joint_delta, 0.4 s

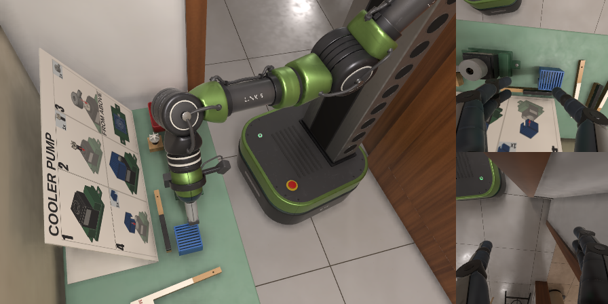R joints 17 16 60 -12 -114 -18, 453 -357 714, 0 0 -100, 100 0 0, 126, tips 0 -75 146, 12 74 147, -12 74 147. L joints -2 31 67 -40 -90 -102, 667 266 891, 1 0 -100, 21 98 1, 65, tips 0 41 145, 12 -41 146, -12 -41 146. Torso joints 666. Camera 780 554 1624, -29 -42 -86, -89 45 8

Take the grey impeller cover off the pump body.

L438472560492434525501t500501500i500499500m500499500
